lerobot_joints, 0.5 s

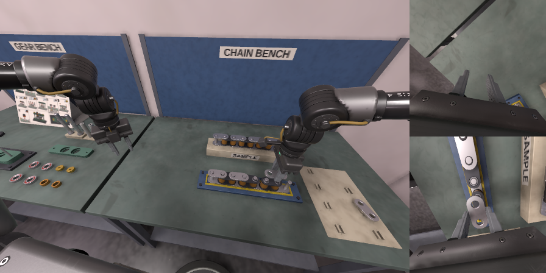R joints 114 26 -113 115 -70 14 83, 477 -185 123, 0 0 -100, 100 7 0, 36. L joints 135 55 -131 121 -76 19 12, 431 405 171, 0 0 -100, 68 -73 0, 39. Torso joints 709. Base. Camera 133 18 563, 74 15 -66, 20 -98 0
{"right_j1.pos": 113.8, "right_j2.pos": 26.0, "right_j3.pos": -113.0, "right_j4.pos": 114.9, "right_j5.pos": -70.1, "right_j6.pos": 14.4, "right_j7.pos": 83.4, "right_grip.pos": 32, "left_j1.pos": 135.1, "left_j2.pos": 55.4, "left_j3.pos": -131.2, "left_j4.pos": 120.6, "left_j5.pos": -76.0, "left_j6.pos": 19.3, "left_j7.pos": 11.5, "left_grip.pos": 36, "t1.pos": 708.8, "forward.pos": 0.0, "left.pos": 0.0, "turn_left.pos": 0.0}

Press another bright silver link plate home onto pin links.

{"right_j1.pos": 110.6, "right_j2.pos": 20.1, "right_j3.pos": -112.3, "right_j4.pos": 112.3, "right_j5.pos": -68.8, "right_j6.pos": 12.4, "right_j7.pos": 86.9, "right_grip.pos": 0, "left_j1.pos": 135.0, "left_j2.pos": 55.4, "left_j3.pos": -131.2, "left_j4.pos": 120.6, "left_j5.pos": -76.0, "left_j6.pos": 19.3, "left_j7.pos": 11.6, "left_grip.pos": 36, "t1.pos": 709.0, "forward.pos": 0.0, "left.pos": 0.0, "turn_left.pos": 0.0}
